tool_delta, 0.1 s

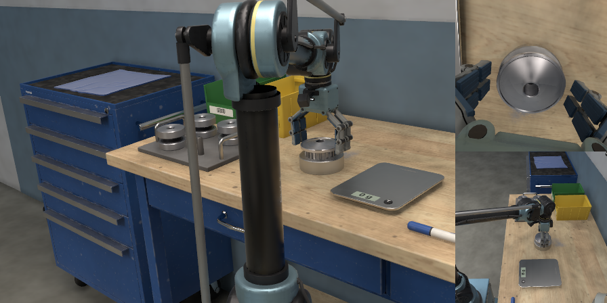R 185 516 1449, 0 100 -1, -70 0 71, 120. Camera 570, -3 33 94, 100 9 0

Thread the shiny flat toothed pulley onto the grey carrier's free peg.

R500499498500500500499
